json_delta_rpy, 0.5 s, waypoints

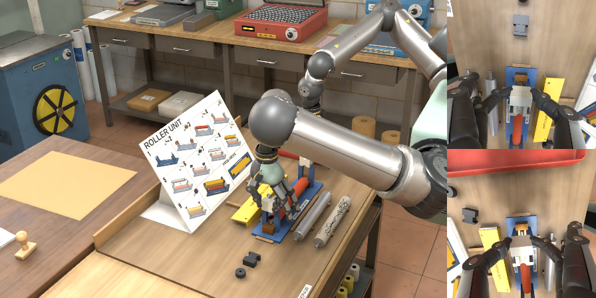R 488 -147 979, 0 0 -100, -100 0 0, 27, tips 0 -24 144, 23 85 143, 0 20 146, -23 78 145. L 487 147 979, 0 0 -100, 100 0 0, 27, tips 0 23 144, 23 -77 145, 0 -22 146, -23 -79 145. Base. Camera -54 1201 1825, 47 -73 -49, -86 -51 -5

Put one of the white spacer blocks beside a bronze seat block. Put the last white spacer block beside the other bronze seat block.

{"right": {"position": {"x": -0.7, "y": -1.5, "z": -4.5}, "rotation": {"roll": 1.6, "pitch": 0.7, "yaw": -0.6}, "grip": 0.10, "thumb": {"thumb_x": 0.0, "thumb_y": 33.4, "thumb_z": -16.7}, "index": {"index_x": 0.0, "index_y": 5.1, "index_z": -3.2}, "middle": {"middle_x": 0.0, "middle_y": -47.2, "middle_z": -31.0}, "ring": {"ring_x": 0.0, "ring_y": -0.1, "ring_z": 0.1}}, "left": {"position": {"x": -1.1, "y": 0.8, "z": -4.1}, "rotation": {"roll": -1.4, "pitch": 0.7, "yaw": 0.5}, "grip": 0.09, "thumb": {"thumb_x": 0.0, "thumb_y": -32.8, "thumb_z": -16.8}, "index": {"index_x": 0.0, "index_y": -1.5, "index_z": -0.3}, "middle": {"middle_x": 0.0, "middle_y": 49.0, "middle_z": -33.0}, "ring": {"ring_x": 0.0, "ring_y": 0.4, "ring_z": 0.2}}, "base": {"forward": -0.3, "left": 0.0, "turn_left": 0.0}}
